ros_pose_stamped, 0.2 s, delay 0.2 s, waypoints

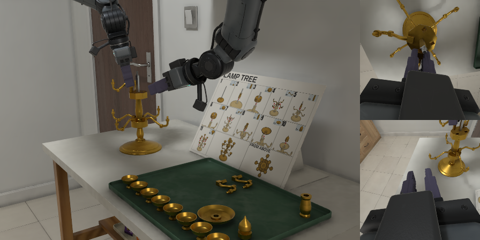R 282 -50 257, -9 92 -38, 99 10 0, 22. L 393 198 235, 16 -11 -98, -57 -82 0, 11. Base. Camera -497 -855 450, 71 66 -25, 67 -74 -2
right_pose: {position: {x: 0.2820, y: -0.0498, z: 0.2570}, orientation: {x: -0.557, y: -0.617, z: -0.373, w: 0.413}}
right_gripper: {position: 0.0216}
left_pose: {position: {x: 0.3934, y: 0.1978, z: 0.2346}, orientation: {x: 0.951, y: -0.295, z: 0.094, w: 0.028}}
left_gripper: {position: 0.0110}
base: {forward: 0.0000, left: 0.0000, turn_left: 0.000}

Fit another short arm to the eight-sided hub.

right_pose: {position: {x: 0.2823, y: -0.0494, z: 0.2568}, orientation: {x: -0.556, y: -0.617, z: -0.373, w: 0.412}}
left_pose: {position: {x: 0.3936, y: 0.1976, z: 0.2307}, orientation: {x: 0.951, y: -0.293, z: 0.094, w: 0.028}}
left_gripper: {position: 0.0000}
base: {forward: 0.0000, left: 0.0002, turn_left: 0.000}
